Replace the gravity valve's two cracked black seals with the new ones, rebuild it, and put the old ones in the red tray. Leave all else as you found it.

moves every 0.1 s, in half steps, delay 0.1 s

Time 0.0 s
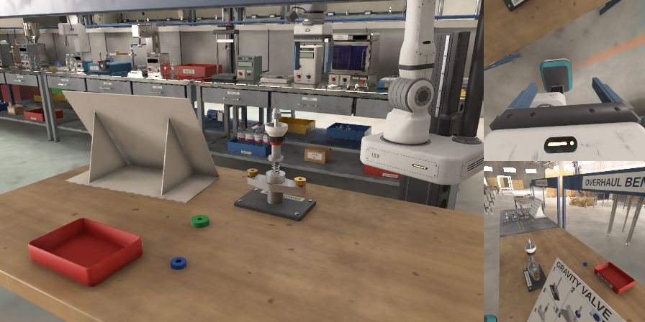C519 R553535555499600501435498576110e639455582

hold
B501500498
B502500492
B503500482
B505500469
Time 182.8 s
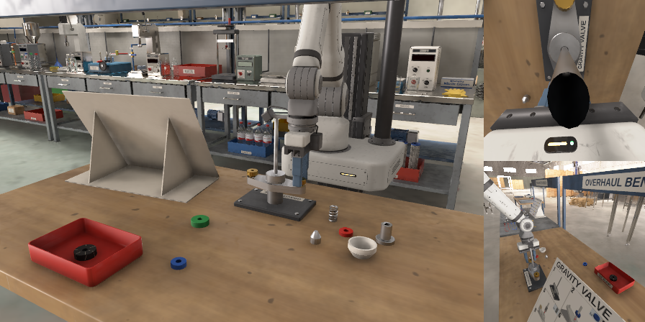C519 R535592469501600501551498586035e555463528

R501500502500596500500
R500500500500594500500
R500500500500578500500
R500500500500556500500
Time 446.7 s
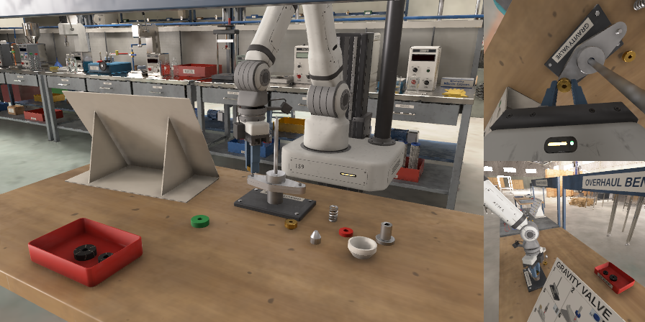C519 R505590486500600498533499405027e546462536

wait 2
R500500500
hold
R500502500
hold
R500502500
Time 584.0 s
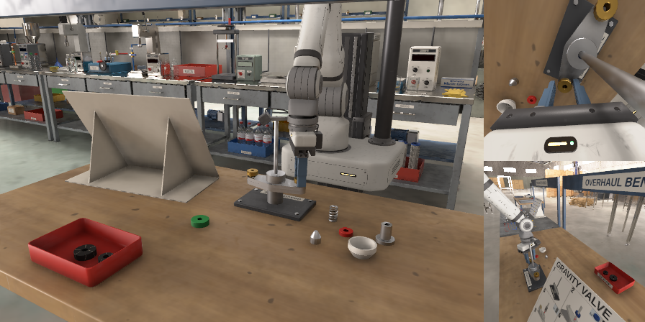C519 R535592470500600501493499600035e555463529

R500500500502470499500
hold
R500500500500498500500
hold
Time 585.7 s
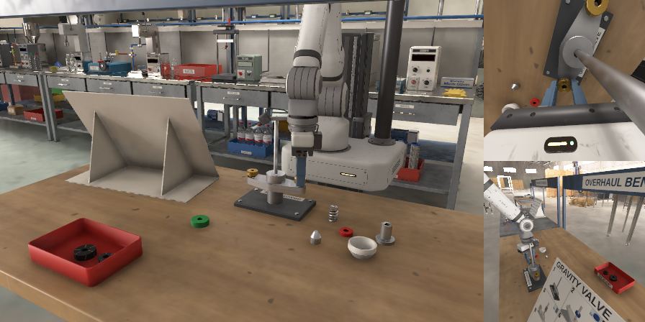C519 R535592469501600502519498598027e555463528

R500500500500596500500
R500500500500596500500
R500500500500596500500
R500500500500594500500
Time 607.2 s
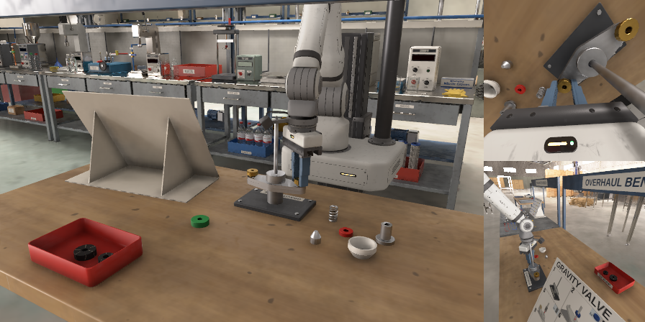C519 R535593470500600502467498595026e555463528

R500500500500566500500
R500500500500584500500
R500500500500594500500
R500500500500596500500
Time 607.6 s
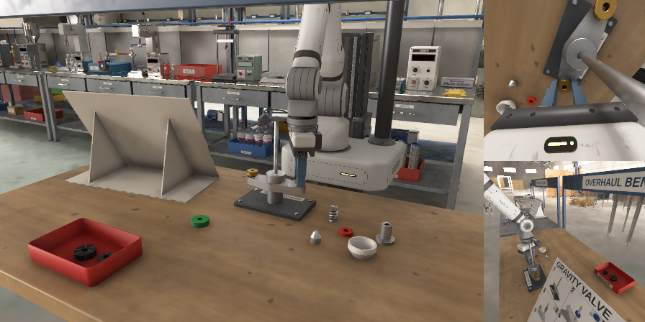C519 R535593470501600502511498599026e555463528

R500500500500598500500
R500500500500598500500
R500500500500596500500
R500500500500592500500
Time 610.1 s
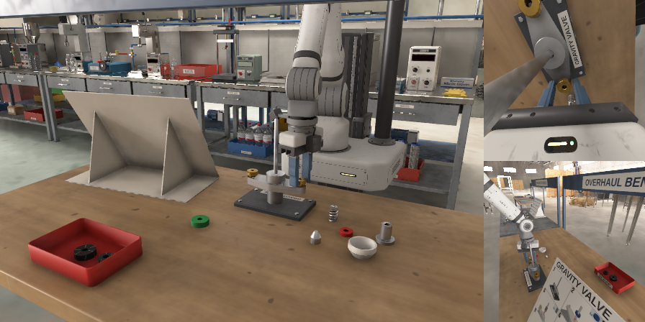C519 R535593469501600501565499576035e555463528

R500498500500404500500
R500498500500404500500
R500500500500406500500
R500500500500422500500
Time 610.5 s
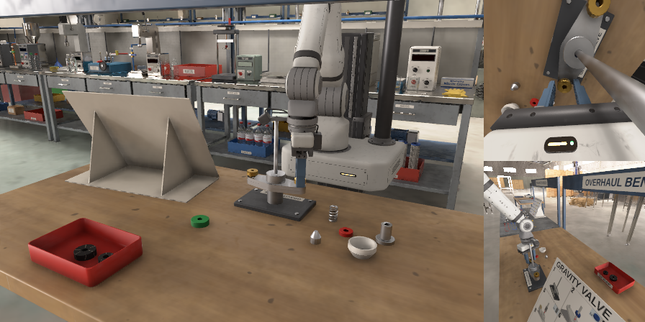C519 R535593470500600501501499600035e555463528

R500500500500444500500
R500500500500470500500
hold
hold
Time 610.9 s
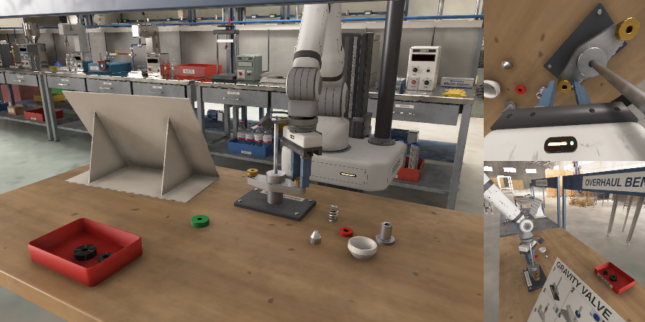C519 R535593470500600501467499594035e555463528

hold
R500498500500500500493
hold
hold
R498500501500500500493
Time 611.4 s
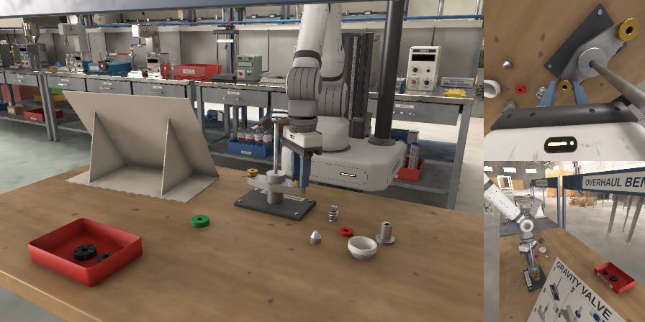C519 R535593470500600501467499594029e555463528

R500500500500500500493
R500500500
R500500500500500500493
R500500500500500500504
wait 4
R500500500500508500500
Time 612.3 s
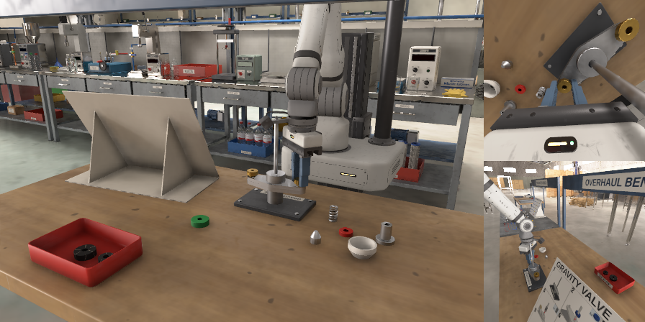C519 R535593470500600501467499594027e555463528

R500500500500518500500
R500500500500528500500
R500500500500536500500
R500500500500540500500
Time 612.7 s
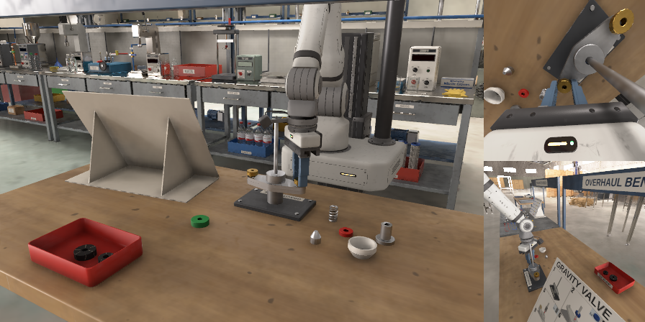C519 R535593470500600501478499598027e555463528

R500500500500540500500
R500500500500540500500
R500500500500540500500
R500500500500540500500
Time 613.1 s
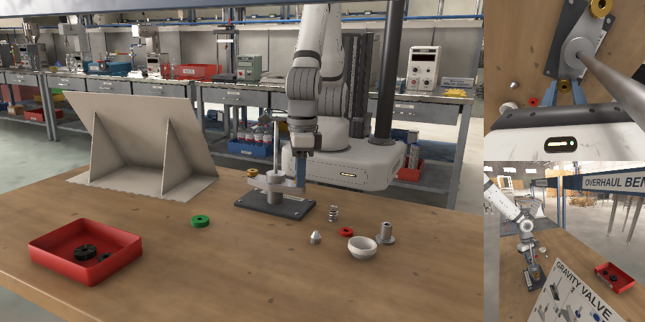C519 R535593470501600501511499599027e555463528

R500500500500540500500
R500500500500540500500
R500500500500540500500
R500500500500540500500
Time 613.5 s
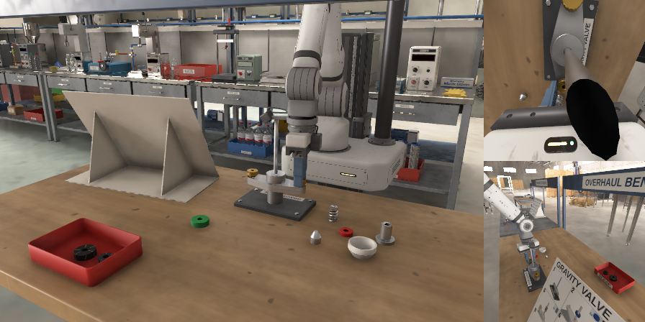C519 R535593469501600501539499592027e555463528

R500500500500540500500
R500500500500540500500
R500500500500538500500
R500500500500538500500
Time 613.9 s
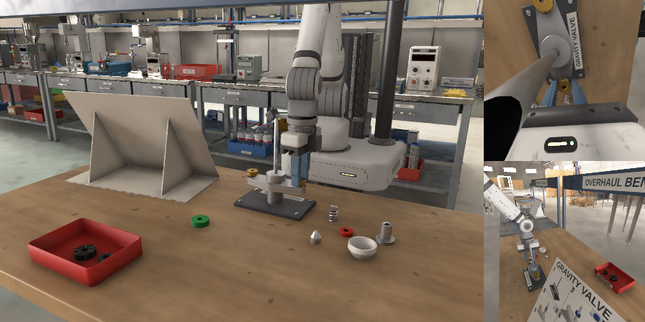C519 R535593469501600501564499577027e555463528

R500500500500540500500
R500500500500540500500
R500500500500540500500
R500500500500540500500
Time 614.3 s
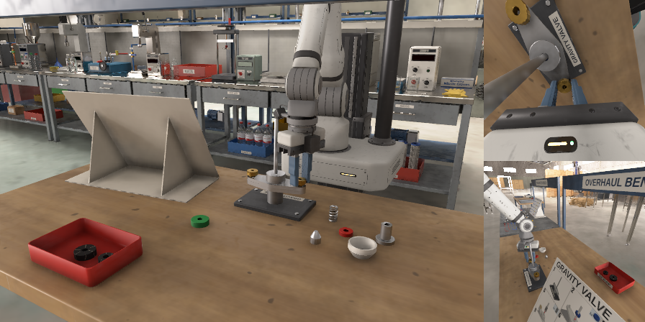C519 R534593469501600500583499556027e555463528

R500500500500540500500
R499500498500540500500
R499500498500538500500
R499500498500532500500
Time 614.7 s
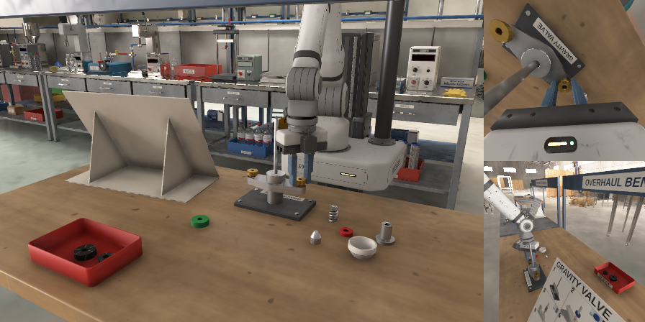C519 R534593469502600500596499529027e555463528

R499500498500522500500
R499500498500512500500
hold
hold
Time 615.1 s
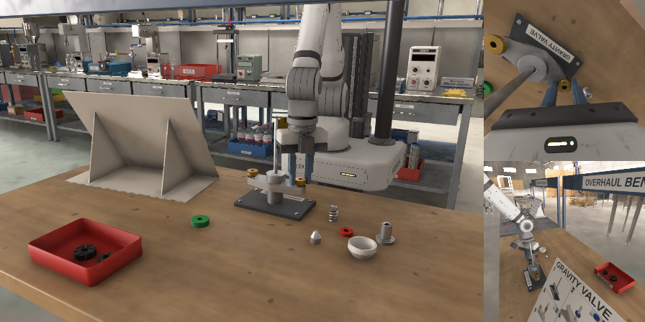C519 R534593469501600500599499515027e555463528

R499500498500498500514
R499500498500498500508
hold
hold
R500500500500500500500
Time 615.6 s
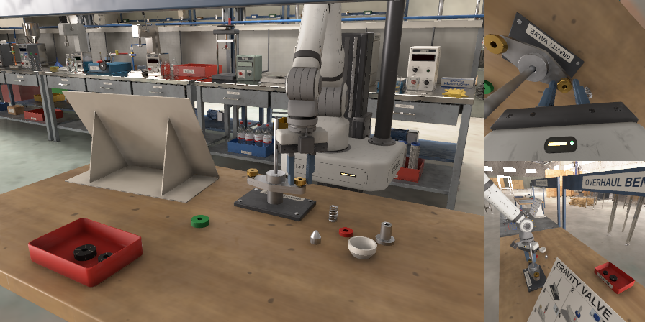C519 R534593469501600500599499516037e555463528

hold
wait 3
R501500502500480500500
R501500502500458500500
R500498500500434500500
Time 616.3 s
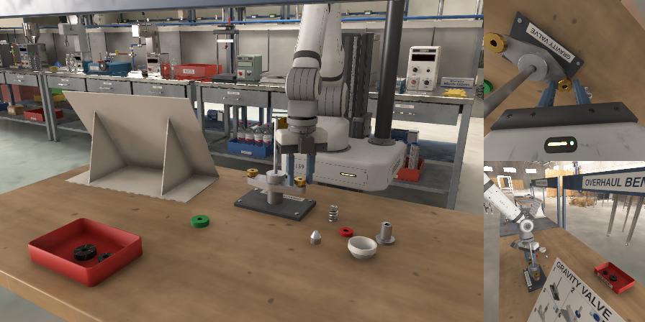C519 R534593469501600500598499521035e555463528

R500498500500416500500
R500500500500406500500
R500500500500404500500
R500500500500404500500
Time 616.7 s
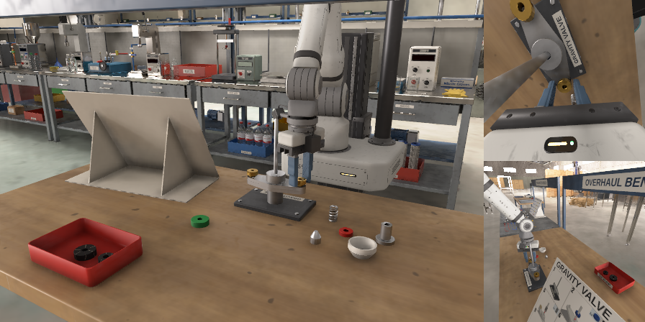C519 R535593469501600501572499570035e555463528

R500500500500404500500
R500500500500402500500
R500500500500406500500
R500500500500424500500
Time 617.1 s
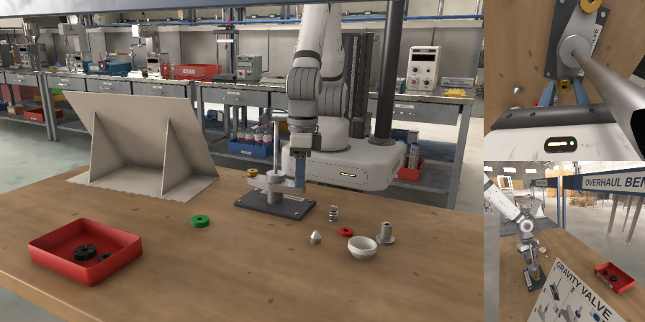C519 R535593469501600501519499598035e555463528

R500500500500444500500
R500500500500470500500
hold
hold
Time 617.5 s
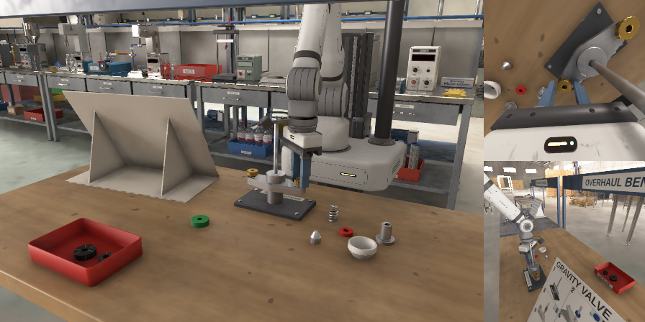C519 R535593470500600501468499595035e555463528

R500498500500500500493
hold
hold
R501500502500500500493
hold
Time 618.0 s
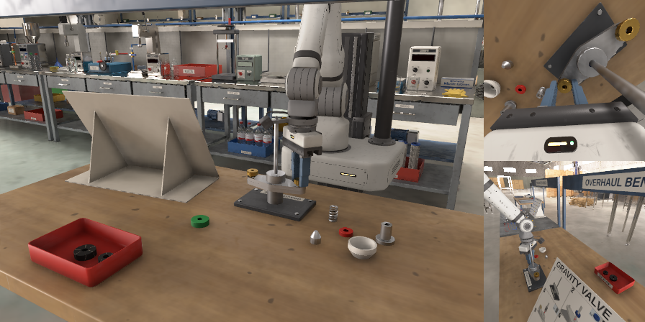C519 R535593470500600501467499595028e555463528

hold
R500500500500500500493
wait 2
R500500500500508500500
R500500500500518500500
R500500500502528499500
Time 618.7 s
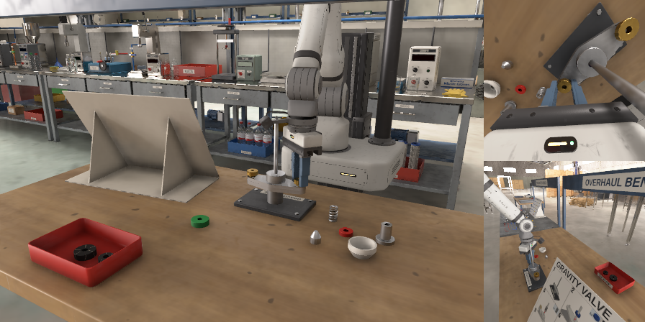C519 R535593470500600501469499595027e555463528

R500500500500536500500
R500500500500540500500
R500500500500540500500
R500500500500540500500
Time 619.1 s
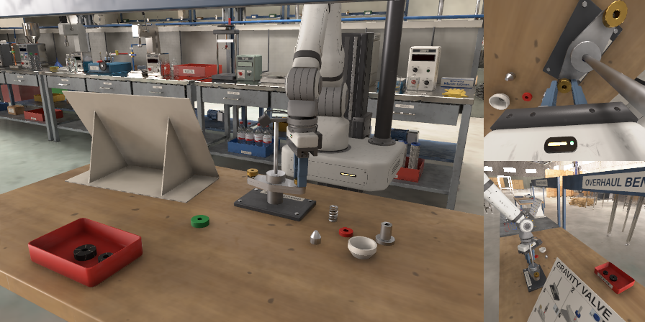C519 R535593470500600501493499600027e555463528

R500500500500540500500
R500500500500540500500
R500500500500540500500
R500500500500540500500
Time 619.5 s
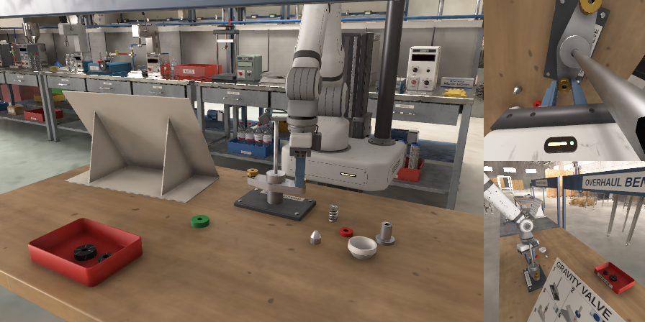C519 R535593469501600501522499598027e555463528

R500500500500540500500
R500500500500540500500
R502500499500538500500
R502500499500530500500
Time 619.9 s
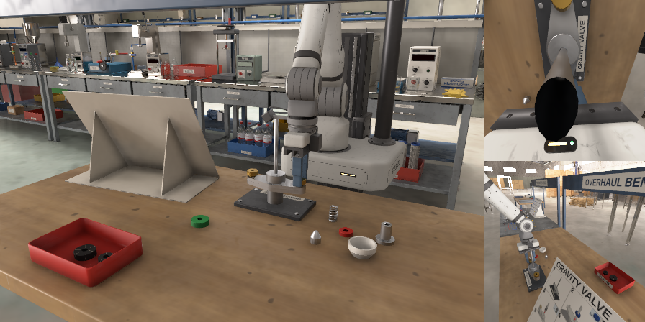C519 R535593469501600501545499589027e555463528

R500500500500520500504
R500500500500516500500
R500500500500516500500
R500500500500516500500
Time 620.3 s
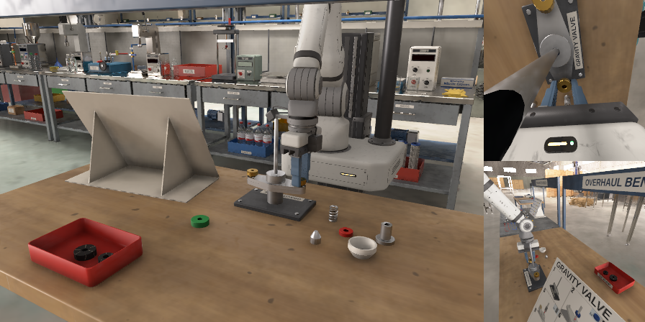C519 R535593469501600501561499579027e555463528

R500500500500514500500
R498500501500514500500
R500500500500514500500
R500500500500514500500
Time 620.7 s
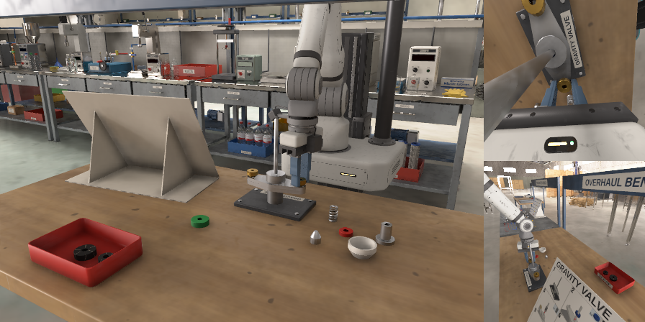C519 R535593469501600501569499572027e555463528

R500500500500514500500
R500500500500514500500
R500500500500516500500
R500500500500524500500
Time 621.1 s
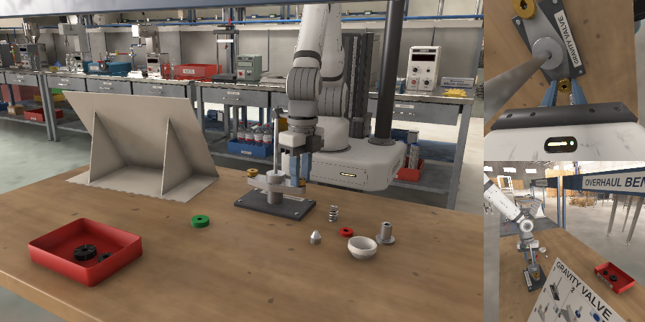C519 R535593469501600501576499565027e555463528

R498500501500534500500
R498500501500540500500
R500500500500540500500
R500500500500496500500
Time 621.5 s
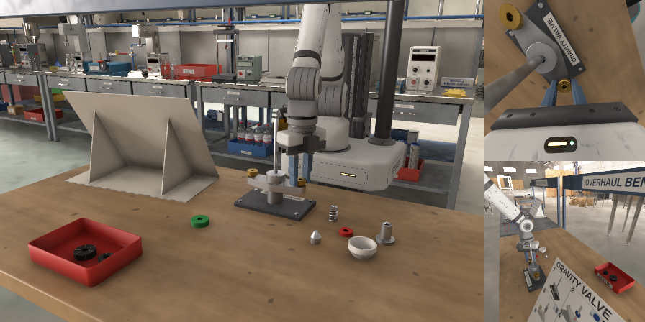C519 R534593469502600500588498547027e555463528

hold
hold
hold
hold
